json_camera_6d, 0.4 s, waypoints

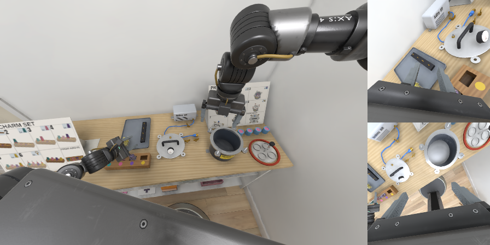R 133 -5 472, 0 64 77, 97 19 -16, 110. L -286 107 684, 34 -24 91, 52 85 3, 44. Base. Camera 1493, 0 -64 -77
{"right": {"position": [0.133, -0.005, 0.472], "rotation": [0.247, -0.743, 0.623, 0.969, 0.189, -0.159], "gripper": 0.110}, "left": {"position": [-0.286, 0.107, 0.684], "rotation": [0.786, -0.461, -0.412, 0.518, 0.855, 0.032], "gripper": 0.044}, "base": [0.000, 0.000, 0.000]}

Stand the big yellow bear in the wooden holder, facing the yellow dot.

{"right": {"position": [0.133, -0.005, 0.472], "rotation": [0.247, -0.743, 0.622, 0.969, 0.189, -0.159], "gripper": 0.110}, "left": {"position": [-0.313, 0.096, 0.714], "rotation": [0.942, 0.145, -0.302, -0.151, 0.988, 0.003], "gripper": 0.044}, "base": [0.000, 0.000, 0.000]}
